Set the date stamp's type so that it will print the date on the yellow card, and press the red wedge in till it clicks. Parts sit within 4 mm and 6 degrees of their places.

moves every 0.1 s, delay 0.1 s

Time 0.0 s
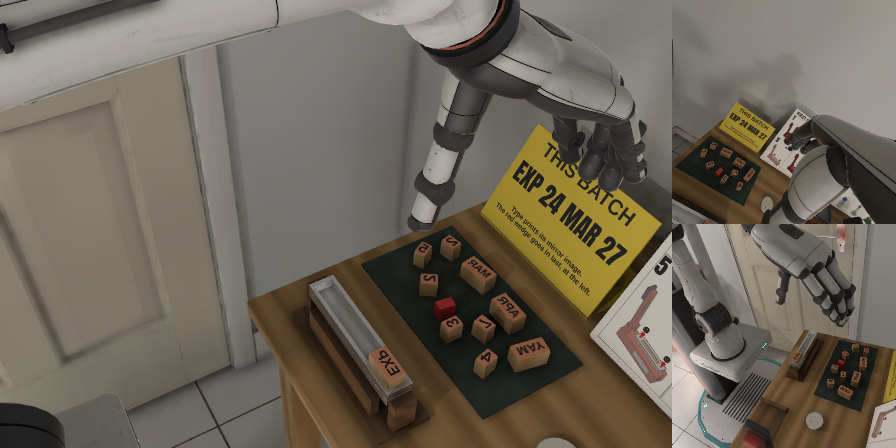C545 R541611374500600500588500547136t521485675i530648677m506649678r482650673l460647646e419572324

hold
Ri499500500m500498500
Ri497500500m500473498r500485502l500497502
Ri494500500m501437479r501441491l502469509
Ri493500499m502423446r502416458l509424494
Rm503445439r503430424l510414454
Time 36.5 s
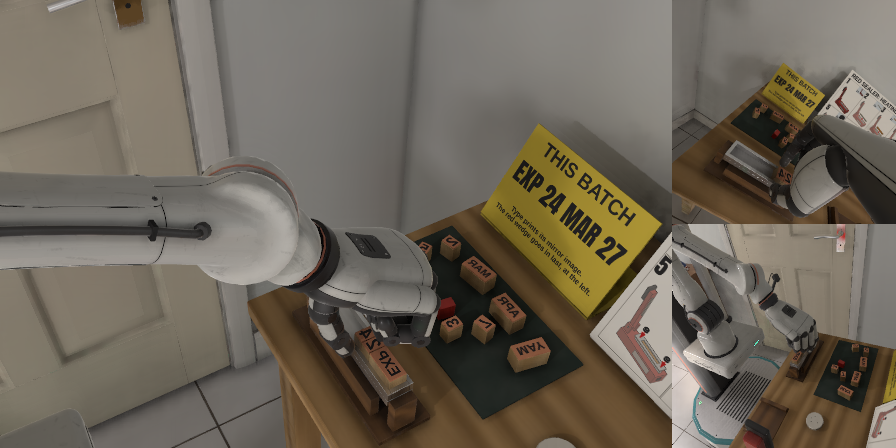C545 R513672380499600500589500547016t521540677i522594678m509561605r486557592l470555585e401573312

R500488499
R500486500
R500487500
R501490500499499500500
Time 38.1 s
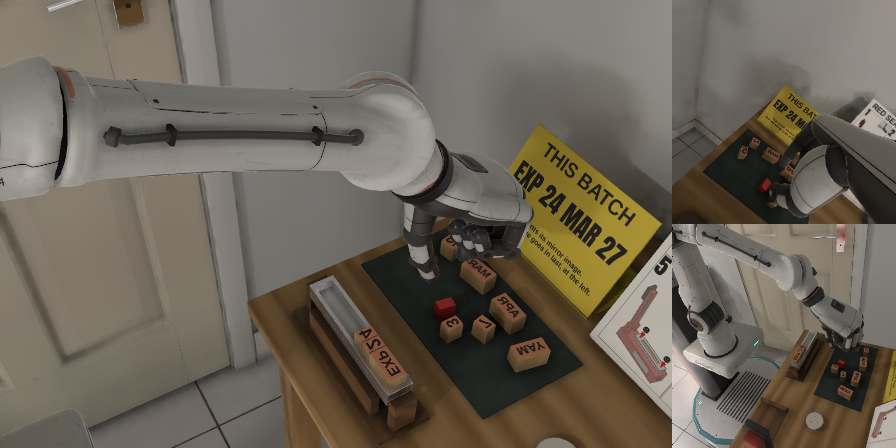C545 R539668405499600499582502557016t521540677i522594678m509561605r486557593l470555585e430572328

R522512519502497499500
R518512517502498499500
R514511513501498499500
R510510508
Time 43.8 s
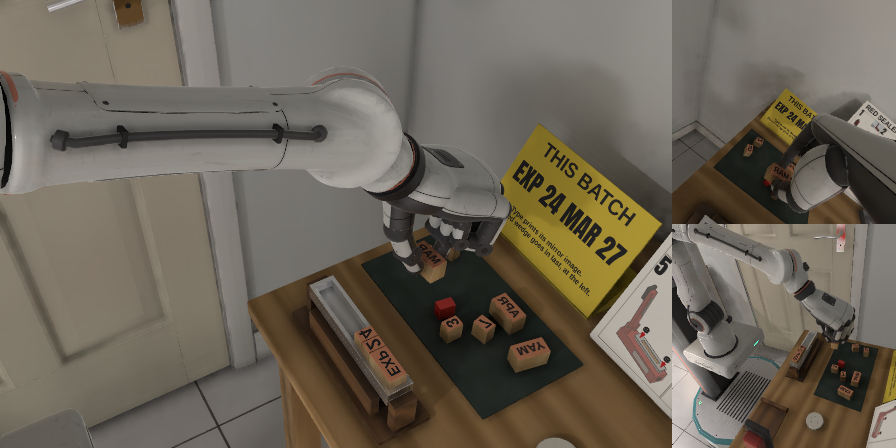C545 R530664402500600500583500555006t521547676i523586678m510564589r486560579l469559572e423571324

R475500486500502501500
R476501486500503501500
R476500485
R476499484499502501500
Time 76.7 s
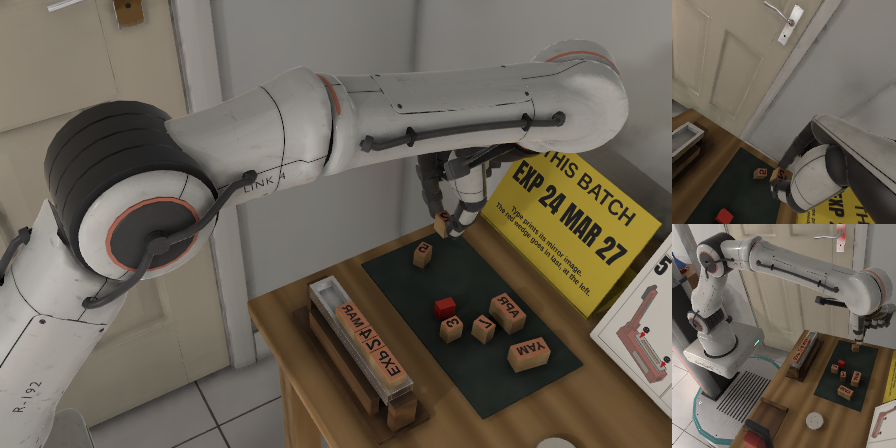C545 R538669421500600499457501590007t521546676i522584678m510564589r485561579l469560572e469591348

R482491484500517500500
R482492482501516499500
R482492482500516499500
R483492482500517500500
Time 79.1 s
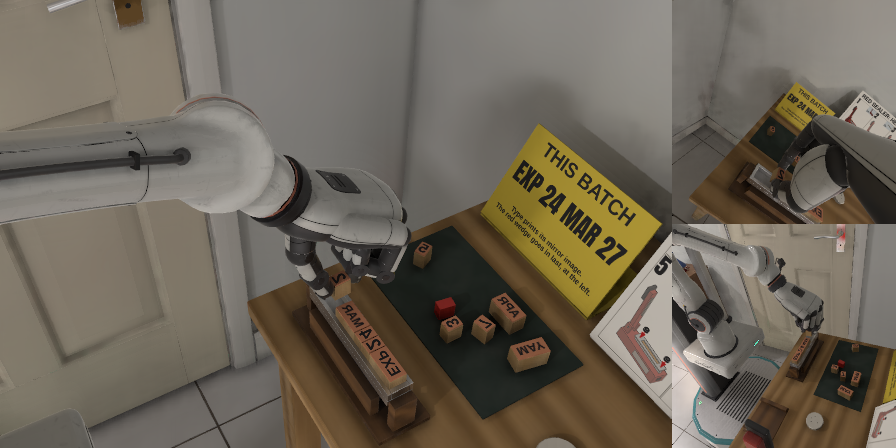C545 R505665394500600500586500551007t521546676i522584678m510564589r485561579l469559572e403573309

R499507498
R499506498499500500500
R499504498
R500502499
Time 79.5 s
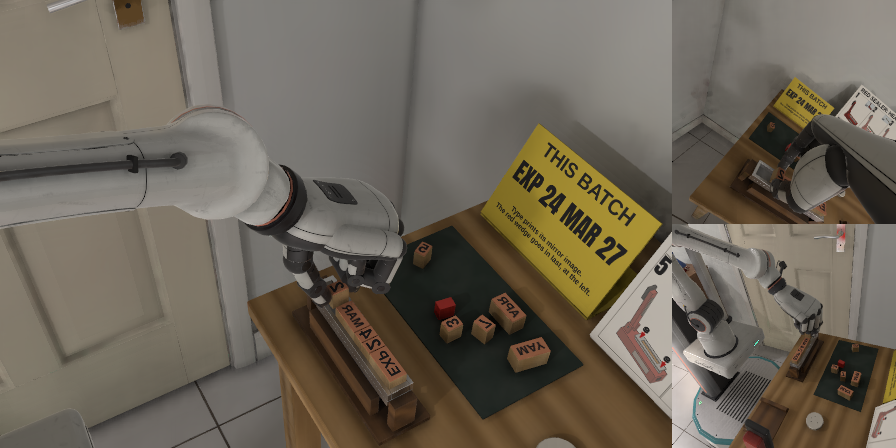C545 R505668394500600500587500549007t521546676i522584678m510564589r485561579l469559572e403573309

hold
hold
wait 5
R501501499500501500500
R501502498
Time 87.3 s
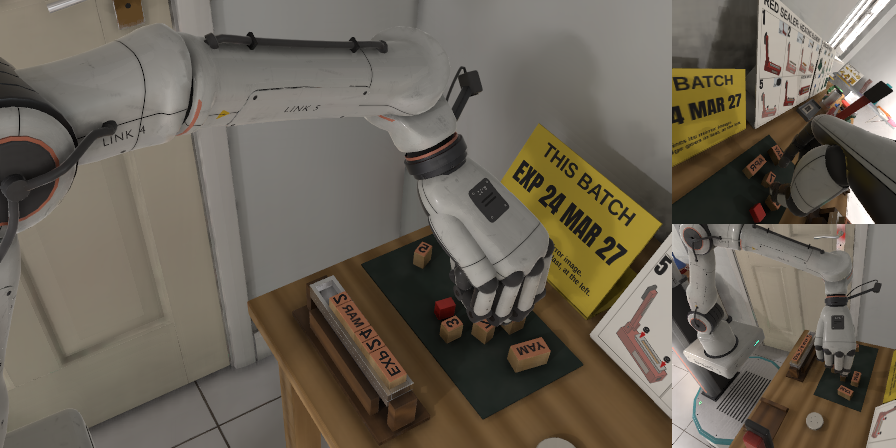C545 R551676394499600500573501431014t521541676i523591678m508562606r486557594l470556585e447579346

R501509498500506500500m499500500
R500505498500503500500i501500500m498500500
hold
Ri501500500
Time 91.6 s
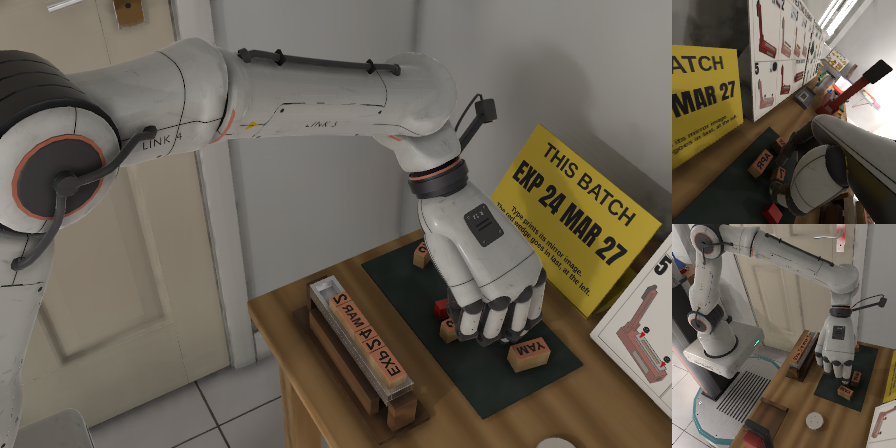C545 R551685394500600500563500423013t521541676i530591678m501561606r485557594l469556585e453582351

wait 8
R499497499
R499495499
R499492499
R499490498
R499488498500499500500
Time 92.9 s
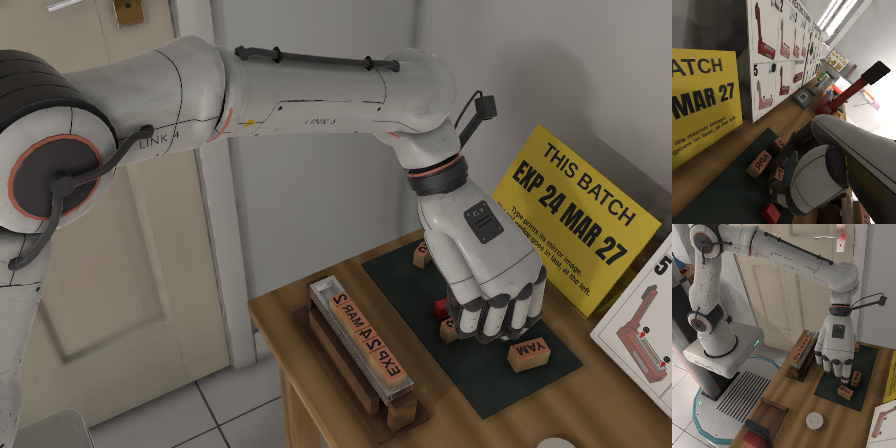C545 R551684394500600500563500422013t521541676i530591678m501561606r485557594l469556585e452582351

R500487498500497500500
R501486499500497500500
R501486500500497500500
R500491500r501500500
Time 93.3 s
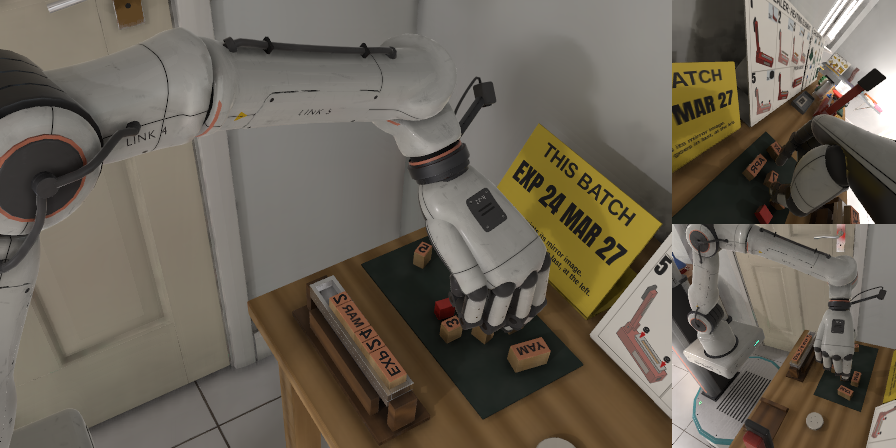C545 R551678393500600500566500425013t521541676i530591678m501561606r485557594l469556585e450581349

hold
hold
Ri501500500
Rt500496501i501505502m499500502
Rt500482503i503521504m498503522
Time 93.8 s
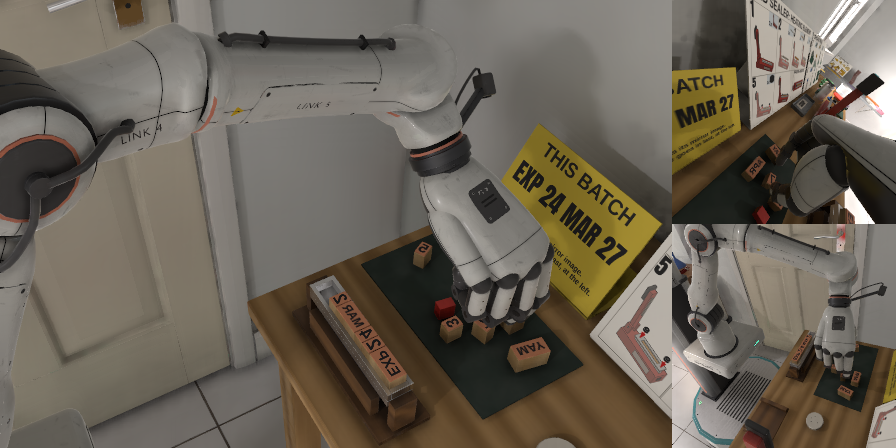C545 R551676394500600500567500426014t521541676i531591678m501561606r485557594l470556585e450580348

Rt500462502i508537503m498524551
Rt500455500i509543499m501565566
Rt501466498i509532496m500577548
Rt501483497i501519495m495560518
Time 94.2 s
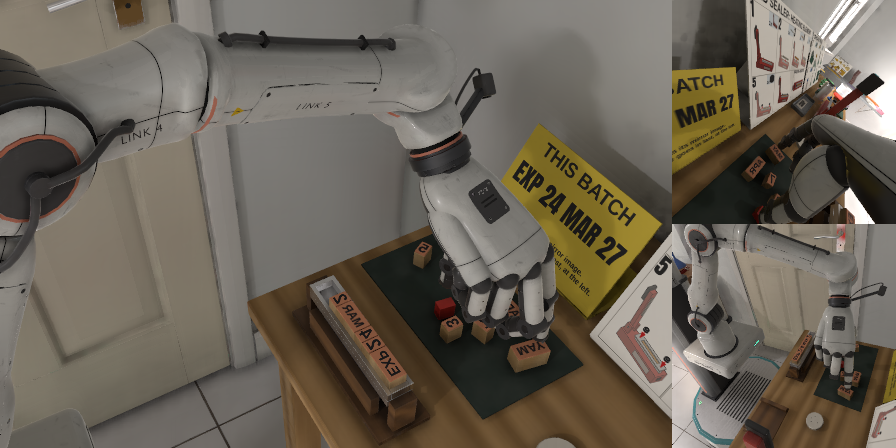C545 R551676394500600500567500426100t521499679i540636681m501603671r486557594l470556585e450580349

Rt500490497i497508497m501526502
Ri495504499m502512499
Ri496500501m505506500
Ri497499501m504501500
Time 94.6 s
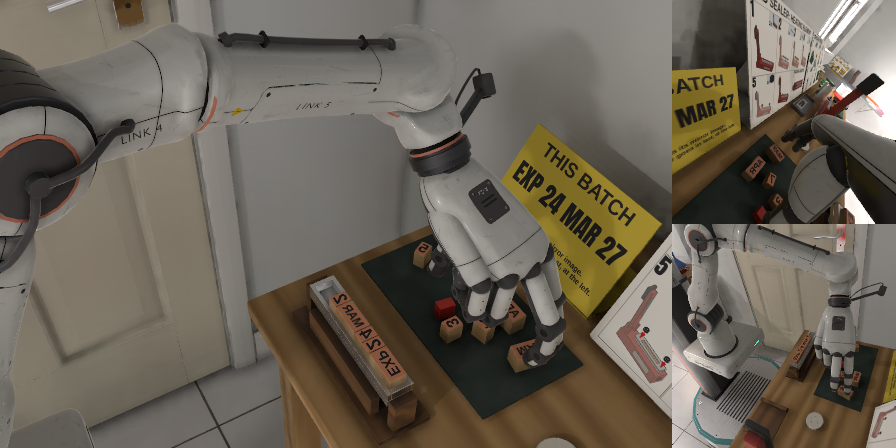C545 R551676394500600500567500426136t521485675i538649677m503647678r486557594l470556585e450580349

Ri494499500m501475497
Ri492501499m499433476
Ri492501499m501422442
Ri492501499m503447435
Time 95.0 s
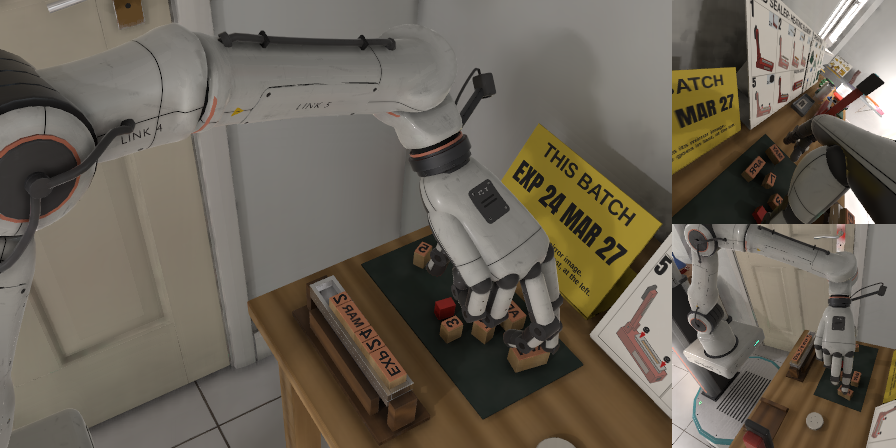C545 R551676394500600500567500426117t521484675i530648677m504597664r486557594l470556585e450580349

R500499499i493500499m502481456
hold
Ri498500500m501499495
Ri499499501
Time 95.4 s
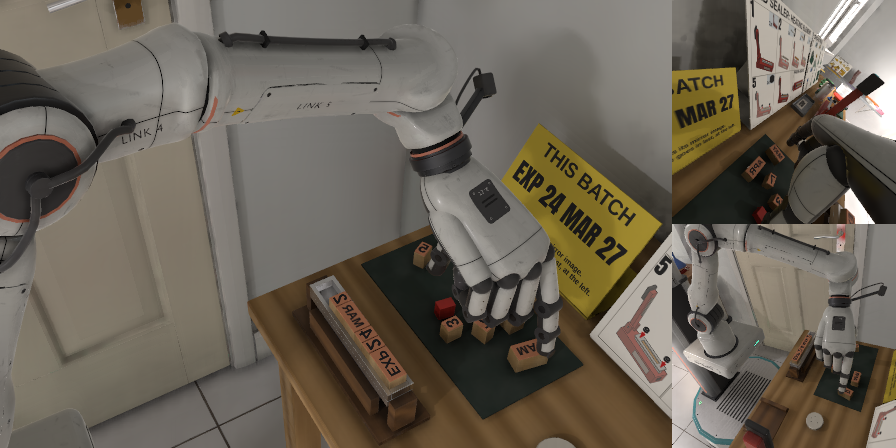C545 R551676394500600500567500426100t521484675i522648676m508562608r486557594l470556585e450580349

Rt500503501i500497501
hold
hold
hold
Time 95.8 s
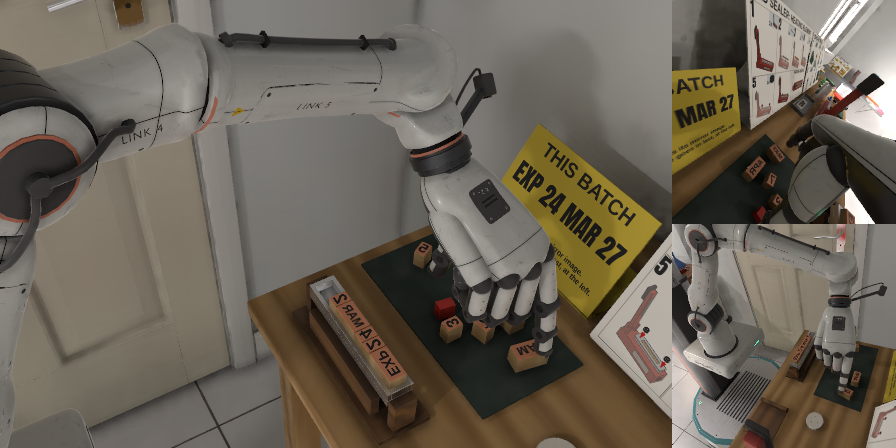C545 R551676394500600500567500426095t521487676i522645677m508562606r486557594l470556585e450580349

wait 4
Rt500503501i499498501
hold
Ri499495501
Rt500507502i500490502m500500498r500501499l501500499
R499500499t500501500i500498500m501500500r499500500l500499500
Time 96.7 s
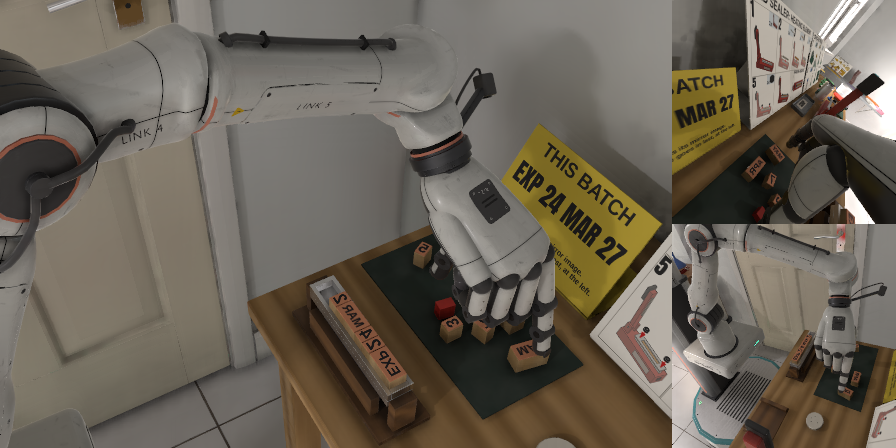C545 R551676394500600500567500426091t521490677i521642678m508562606r486557594l470556585e450580349

Rt500502500i500498500
Rt500510502i500490502m500500497r500500497l500500498
Rt500500499i500502499m499500500r500501500l501500500
Rt500503501i500496501m500500499r500501499l501500499
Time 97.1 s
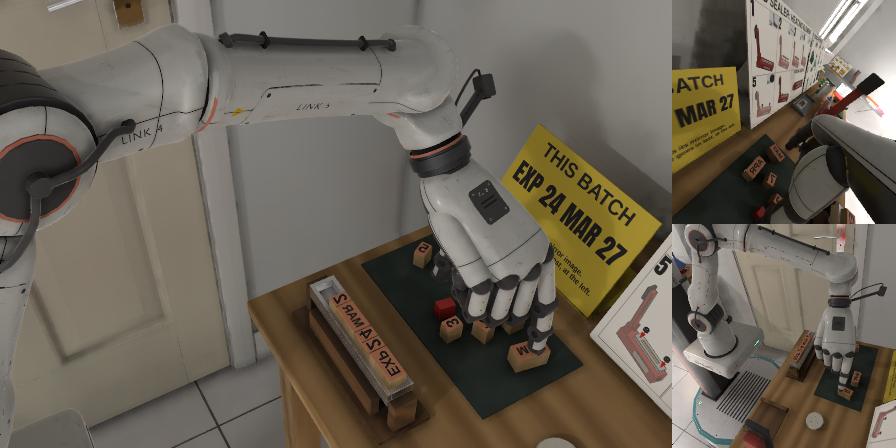C545 R551677394500600500567500426083t521495678i521635679m509562605r485557593l469555584e450580349

Rt500493498i500506498m500500502r500500502l501500501
Rt500499499r500500501
Rt500510501i500490501m500500499r500500499l500500499
Rt500498499i500501500m500500501r500500501l500500501
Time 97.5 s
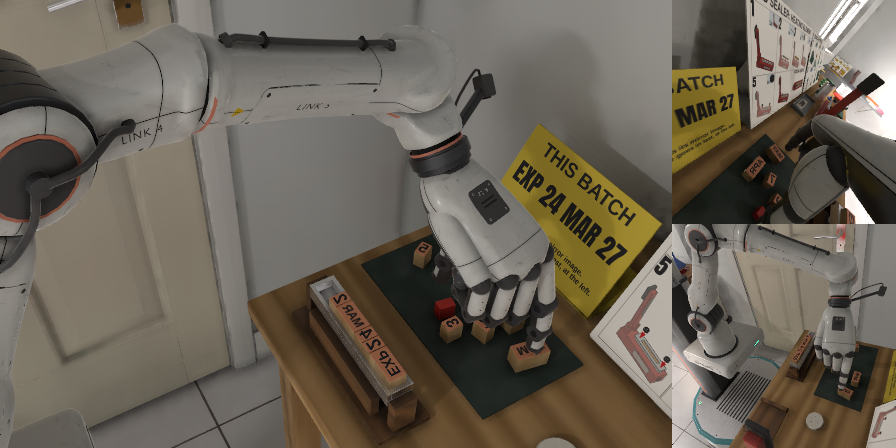C545 R551676394500600500567500426084t521494677i521637678m509562605r485557594l470556584e450580349

Rt500499500i500499500r500500501l501500500
Rt500506500i500494500m500500498r500501498l501500498
R500499500t500502499i500500499m501500500r499500500l501500500
Ri500502499m500500501
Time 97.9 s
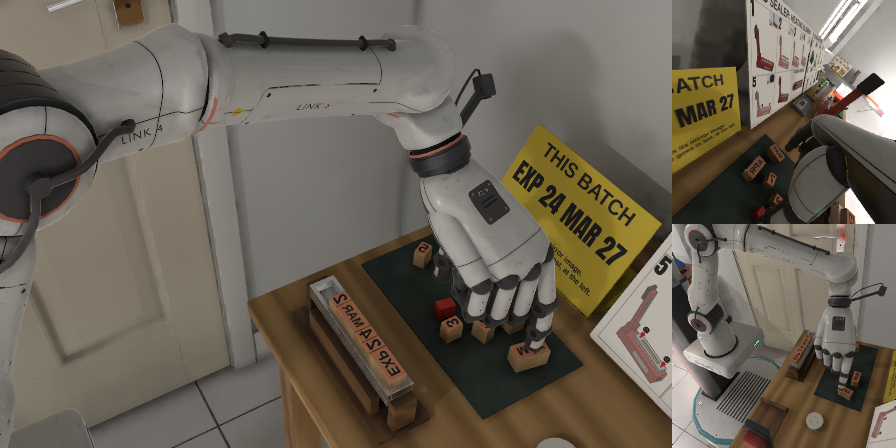C545 R551676394500600500567500426078t521497678i521632679m509562605r485557593l470556584e450580349

Rt500501500i500499500m500500501r500500501l500500501
Rt500501500i500499500m500500501
R499500499t500503500i500498500m500500499
R499500500t500508501i500493501m500500497r500500498l501500498
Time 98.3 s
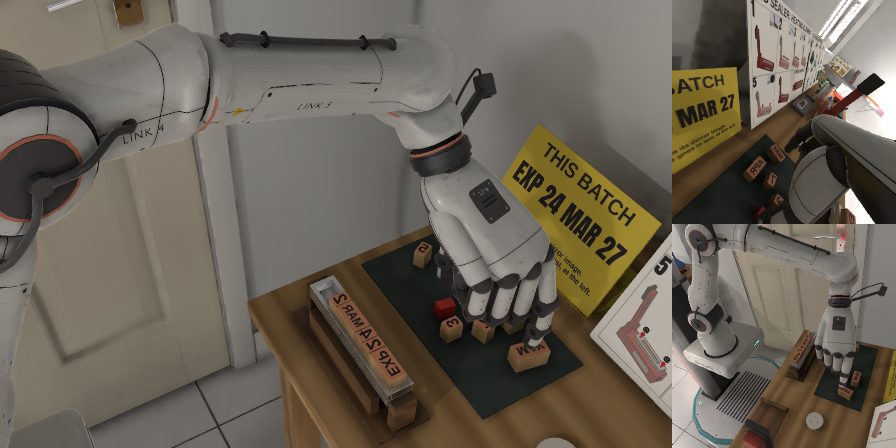C545 R551676394500600500567500426074t521501677i521630679m509562605r485557594l469556584e450580349

Rt500499500i500501500m499500500r500500501l501500500
Rt500506500i500494500m500500499r500500499l501500499
Rt500497499i500504499m500500502r500500501l500500501
Rt500501499i500500499
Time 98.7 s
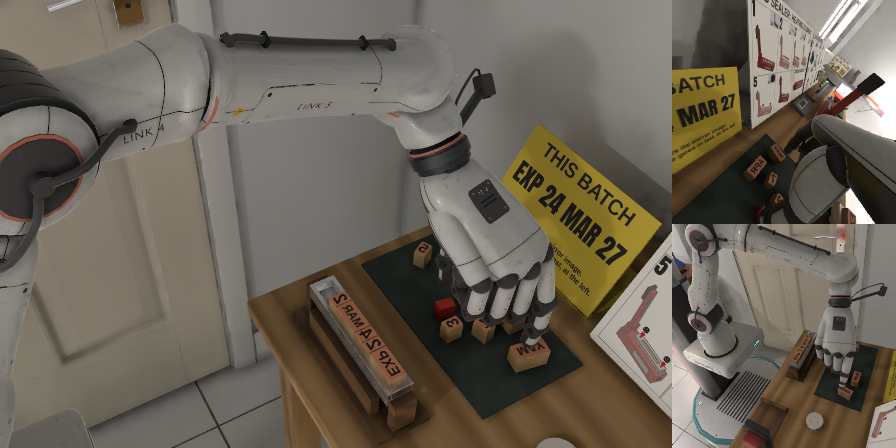C545 R551677394500600500567500426070t521504677i521628679m508562604r485557593l470556584e450581349

Rt500505500i500495500m500500499r500500499l501500500
R499500498t500501500i500499500m500500501r500500501l501500501
Rt500505500i500496500m500500501l501500500
Rt500500499i500501500m500500501l500500501
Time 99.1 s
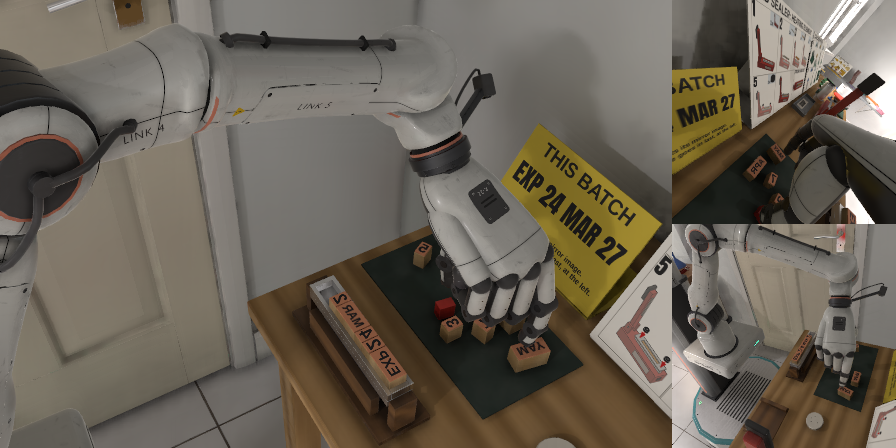C545 R551677394500600500567500426064t521508677i521624678m509562604r486557593l470556584e450581349

hold
Rt500502500i500498500
Rt500506501i500495500m500500499r500500499l501500499
R500500500t500502501i500500499m500499500l501500500
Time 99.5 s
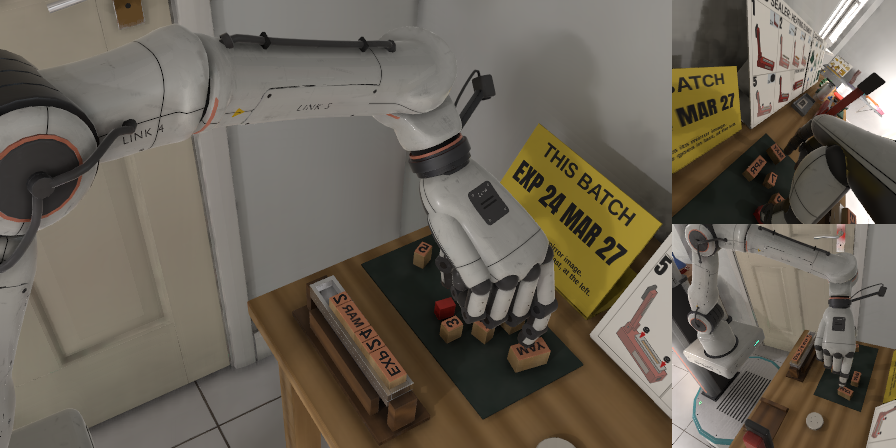C545 R551677394500600500567500426062t522510676i521623678m509562605r486557594l469556585e450580349

Ri500499500m500500501
Rm500500501
R499499499t500506499i501492500m500500499l500500499
Rt500500499i500498500m500500499l501500500
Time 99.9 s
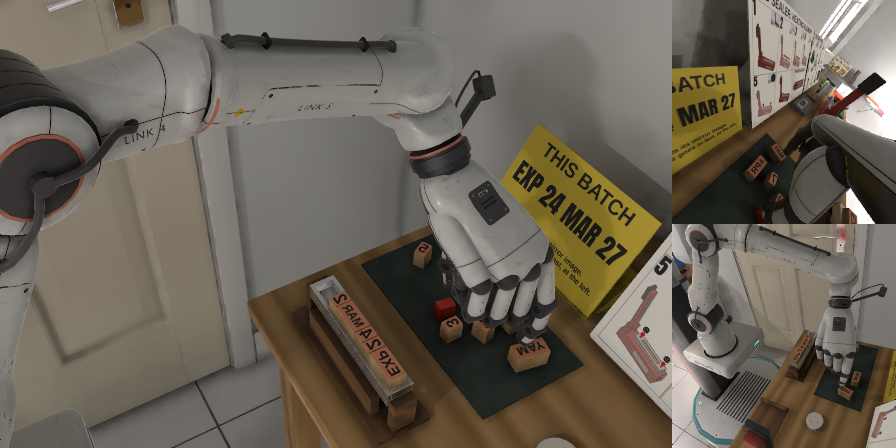C545 R551677394500600500567500426059t521511677i521621678m509562606r486557593l470555585e450581349

Rt500502500i500497500l501500500
Rt500510500i500489500m500500497r499501497l500500498
R499500499t500502500i500499500m500500501r499500500l500500501
R500500499t500510499i500492499m500500499r500500499l500500499
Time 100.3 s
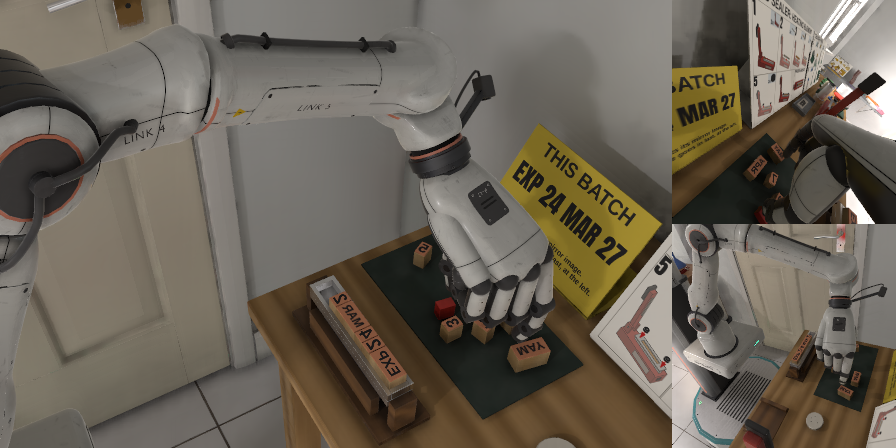C545 R551677394500600500567500426046t522519677i521612678m509562603r485557592l470556583e450581349

Rt500497500i500505500m500500502r500500502l501500501
hold
hold
Rl500500501
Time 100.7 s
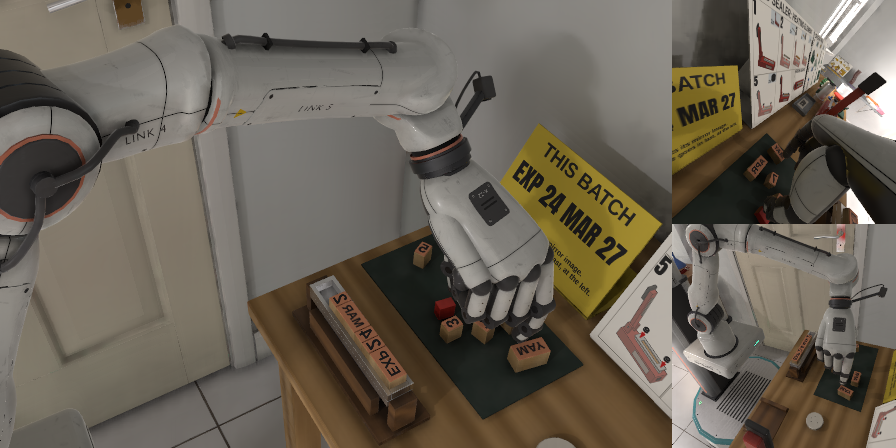C545 R551678394500600500567500426049t522518677i521615678m509562605r485557593l470556584e450581349

hold
Rt500503500i500499500
Rt500509500i500493500m500500498r500500498l501500498
R499499500t500501500i500499500m500501500r500500501l501500500
Rt500508499i500492499m500500498r500500498l501500499
Rt499500500i500498500m500500501r500500501l501500501
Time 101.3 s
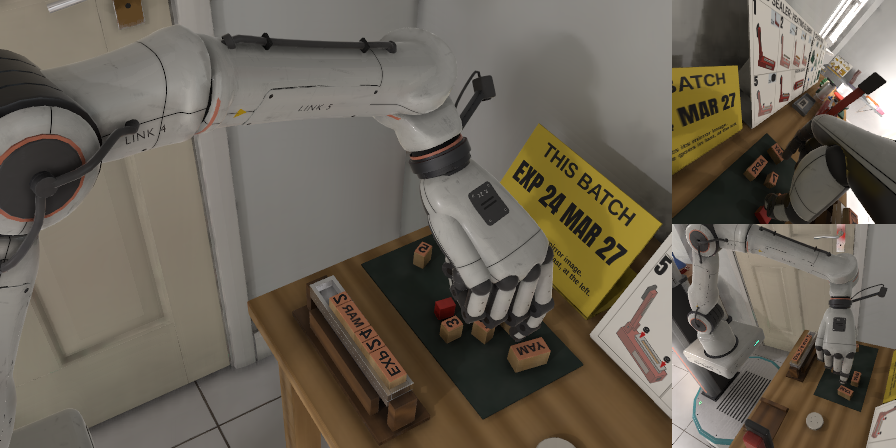C545 R551678394500600500567500426044t522522677i521612678m509562605r485557593l470556584e450581349

R499500499t500505500i500494500m500499500r500500499l501500500
Rt500500501i500500501m500500502r500500501l500500501
R499500499t500505500i500495500m500500501l501500500
R499500499t501513498i501487498m500500497r500501497l500501497
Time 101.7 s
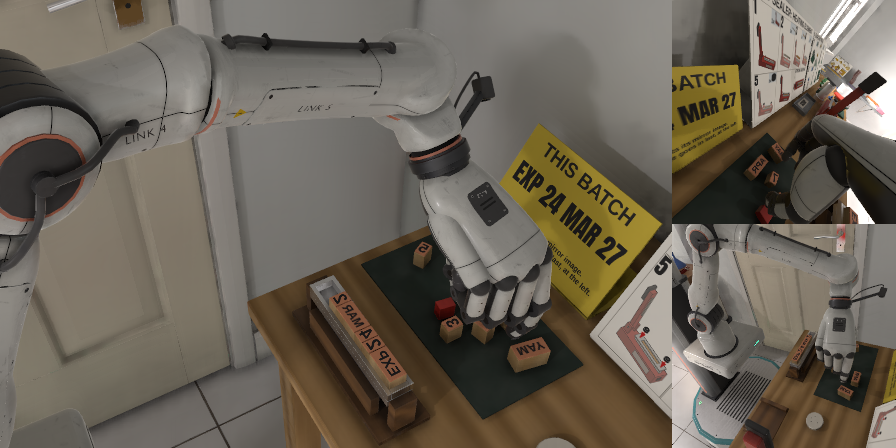C545 R551678394500600500567500426038t521526677i521608678m509561605r485557593l470556585e450581349

Rt500502500i500498500m500501500r499500500l501500500
R500500499t500509499i500492499m500500499r500500499l500500499
R500500499t499498501i499502501m500500502r500500502l500499502
R500501499t500503500i499496500
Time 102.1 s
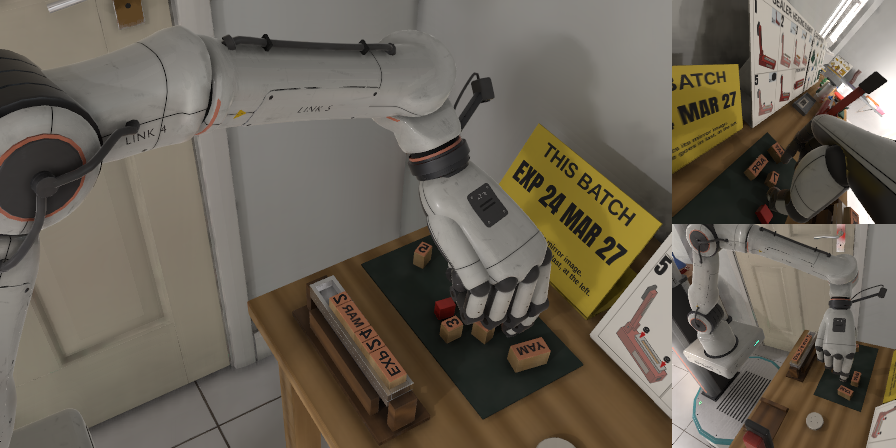C545 R551678394500600500567500426028t522532676i522602678m509562604r485557593l470556584e450581349

Rt500505499i500494499m500500499r500500499l501500500
R499500499t500501500i500499500m500501501r500500501l501500500
R499500499i500499500
Rt500506499i500494499m500500499r500500499l501500499
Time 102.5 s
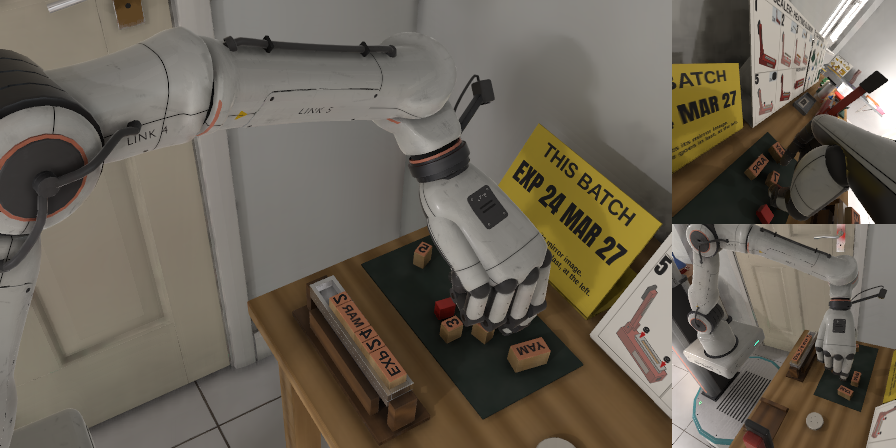C545 R551679394500600500567500426021t521537676i522597678m509562604r485557593l470555584e450581349

R499500499t500499500i499500500m500500501r499500500l501500500
Rt500503501i499497501m500500501
Rt500501501r500500501l500500501
R500499499i500495500
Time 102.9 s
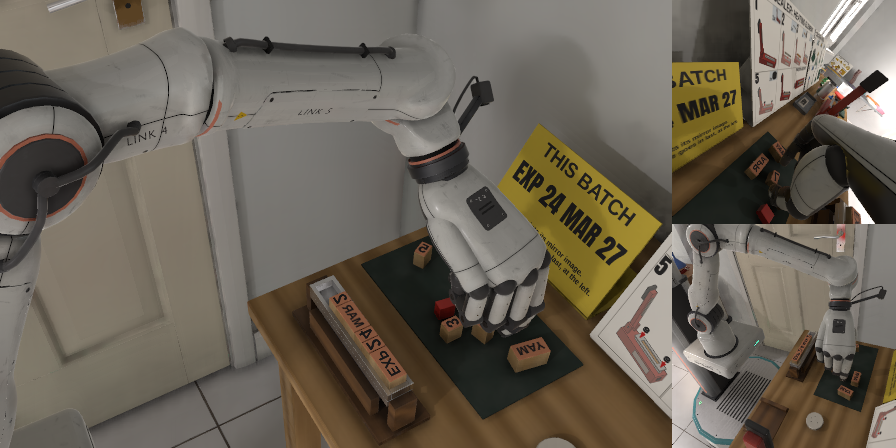C545 R551679394500600500567500426019t521538677i521596678m509562605r485557594l470555584e450581349

Rt501510498i502489497m500500499r500500499l500500499
Rt500501500i500498500m499500500r500501500l501500500
hold
Ri499504501m500500501r500500501
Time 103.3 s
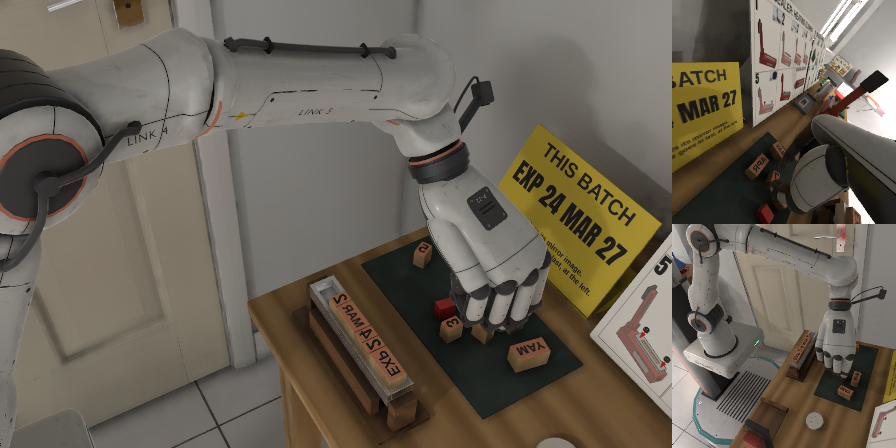C545 R551679394500600500567500426009t522545676i522588677m509562605r485557593l469555584e450581349

R499500499
hold
Rm499500500
R500499499
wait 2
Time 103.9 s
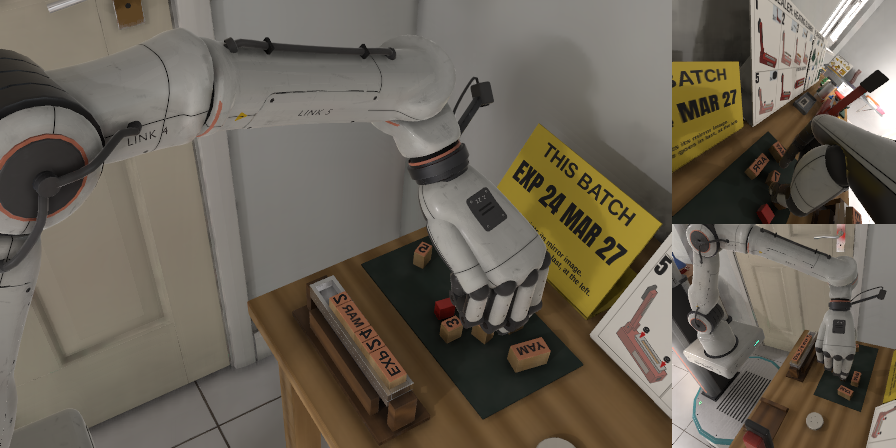C545 R551680394500600500567500426014t521541677i522592678m508562606r485557594l470555585e451581349

R499500499i501500500
R499502499
R499505499m499500500
R499507499
R499508499
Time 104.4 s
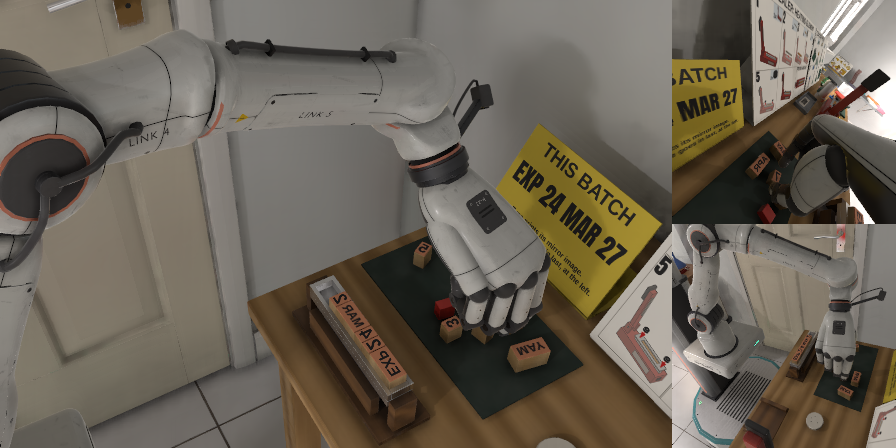C545 R551681394500600500567500426014t521541677i523591678m508562606r485557594l470555585e451581350

R499508499
R500506498m499500500
R500503498
R499501499i500501500
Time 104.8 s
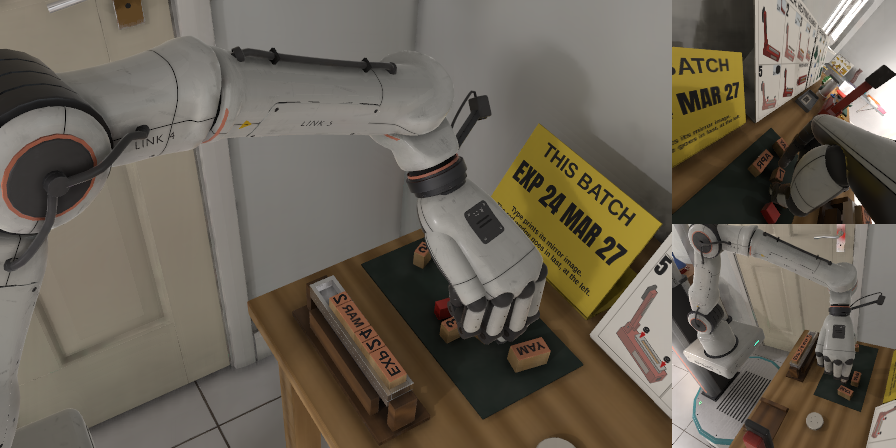C545 R551684394500600500567500426014t521541677i523591678m507562606r485557594l470555585e452582350

R499500499i501501500m499500499
Rm498500499
Ri501501500
Rt500503500i501500500m499500500
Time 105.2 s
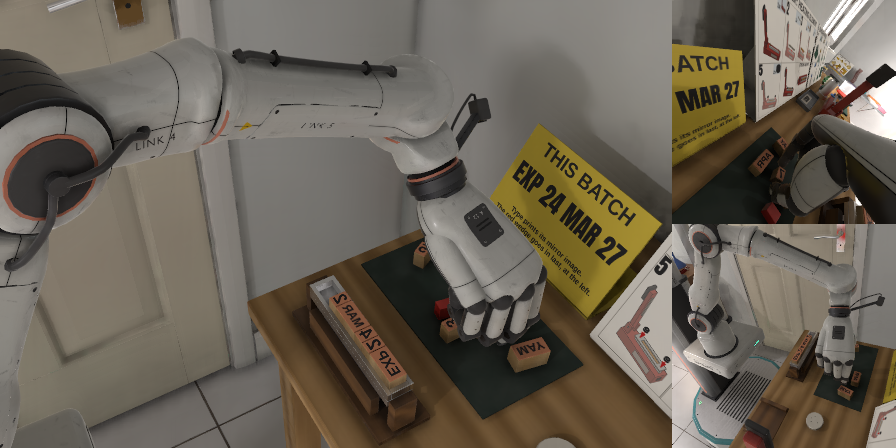C545 R551685394500600500567500426014t521541677i524591678m507562606r485557594l470555585e452582350

R499499499500503500500t500505500i500498500
R499499499500506500500t500505500i500499500
Rt500504500i500499500m499500500
Rt500504500i501498500
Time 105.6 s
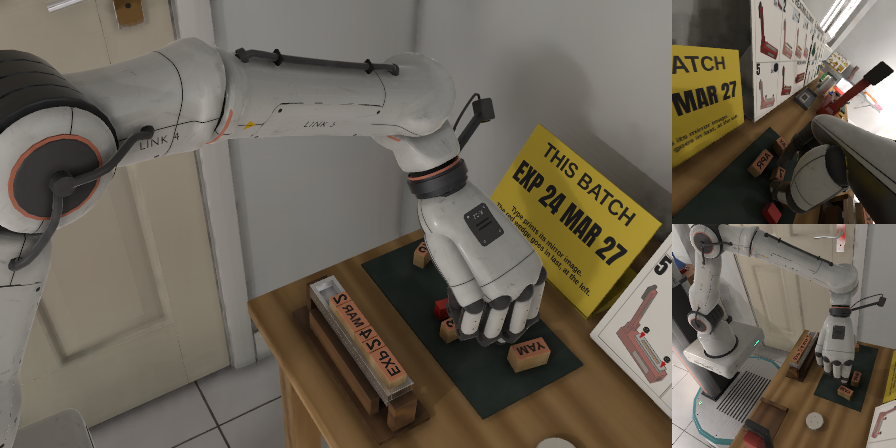C545 R551685394500600500564500423010t522545677i526590678m505562605r485557594l470555585e452582351

Rt500504500m499500500
Rt500504500i500498500
Rt500501499i498501499m501500500r500500499
Rt500504498i498497498m502500498r500500497l500500498
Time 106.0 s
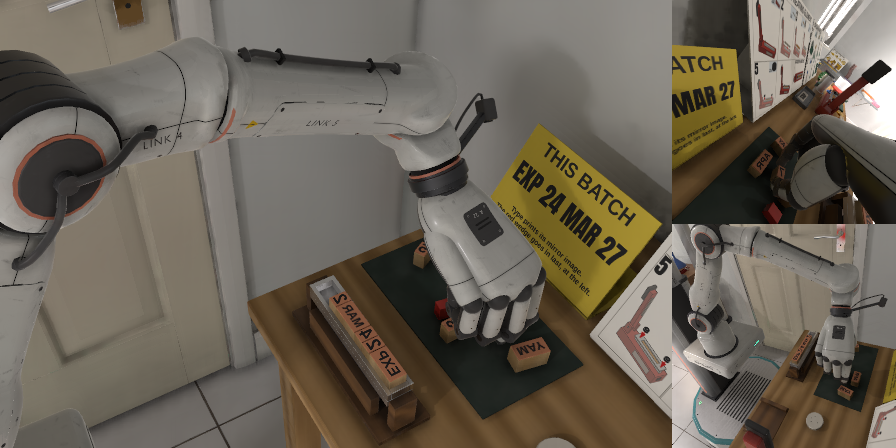C545 R551685394500600500563500422006t522548677i527589678m505562605r485557594l470555585e453583351

Rt501508497i499493497m502499495r500500496l501500496
Ri499492498r500500496l501501496
Rm501500495r500500496l502501496
Rm501500496r500501496l501501496
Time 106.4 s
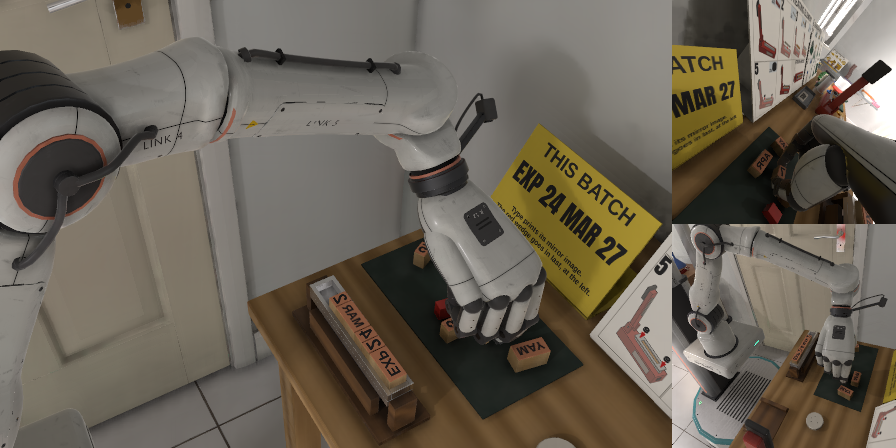C545 R551685394500600500563500422004t521550676i525589677m507562602r485557591l470555582e453583351

Rm501500496r500501496
R499498499t500507498i499493498m501500496r500501496l500501497
R499497499m501500496r500501496l500501497
R499496499m501500496r500501496l500501497
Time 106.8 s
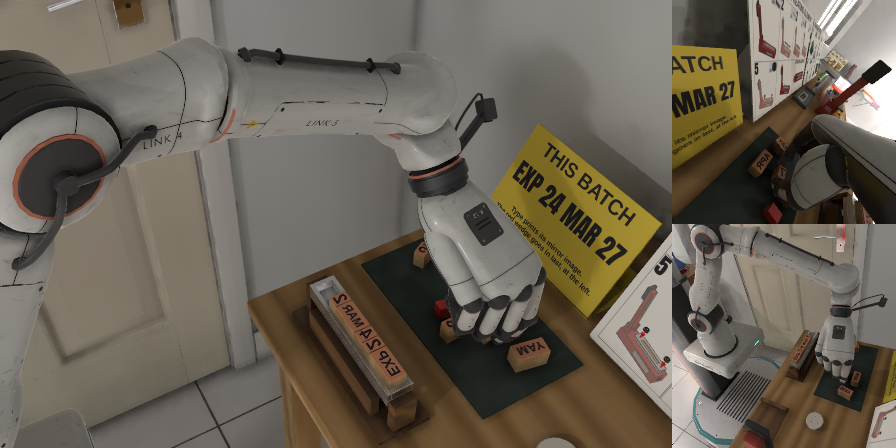C545 R551685394500600500563500422004t521550676i524588677m508562596r486557585l470557577e453582351

R499495499m500500496r500501496l500501497
R499492499
R500490499m500501497r500502498l500501498
R499487499
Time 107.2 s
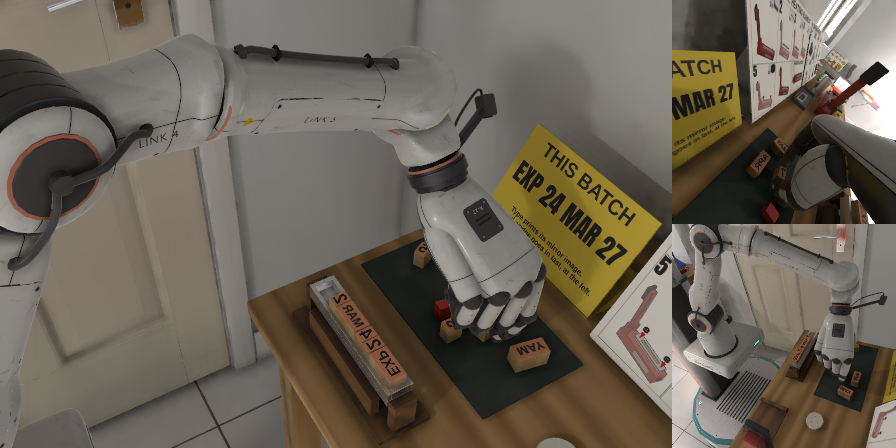C545 R551683394500600500563500422004t521550676i522588677m509562592r486558581l469558573e452582351

R499485499t500507498m500502498r499502499
R498483499500498500500
R498484498500495500500
R495486498500492500500
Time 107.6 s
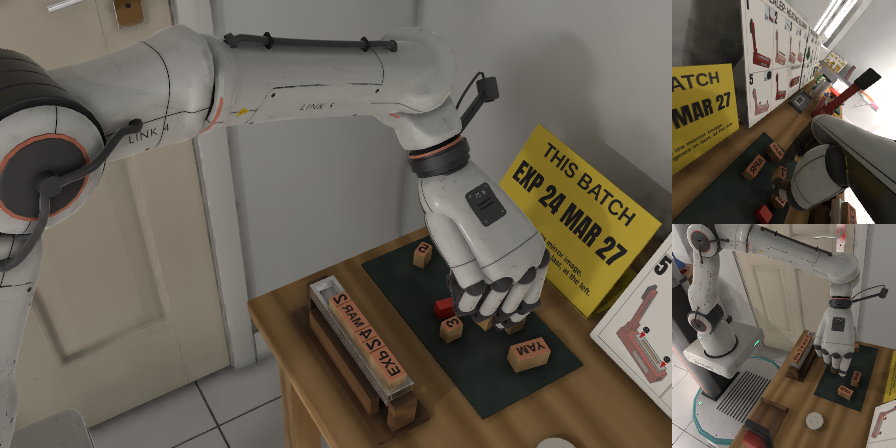C545 R550678394500600500563500423005t520550676i522588677m509564589r486560580l469559572e450581349

R492487499500490501500
R487486500501487500500
R483487500501485500500
R477487500500484500500
